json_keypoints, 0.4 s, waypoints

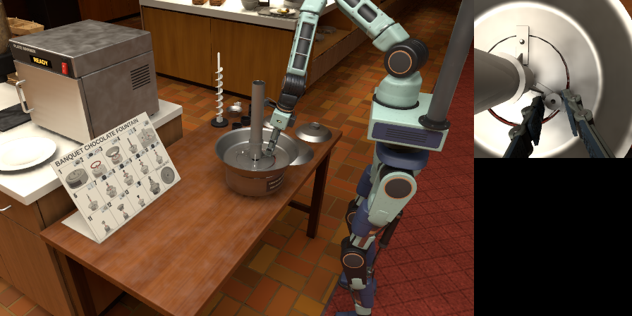R 435 63 142, 22 0 -97, 0 -100 0, 31. Base. Camera 151 1313 923, 27 -80 -54, -95 -33 1
{"arm": {"points": [407.9, 64.1, 258.5, 435.0, 88.9, 141.5, 434.8, 38.0, 141.7]}, "base": [0.0, 0.0, 0.000]}

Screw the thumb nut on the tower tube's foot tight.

{"arm": {"points": [410.3, 50.6, 257.7, 424.6, 84.2, 140.7, 445.5, 38.3, 140.9]}}
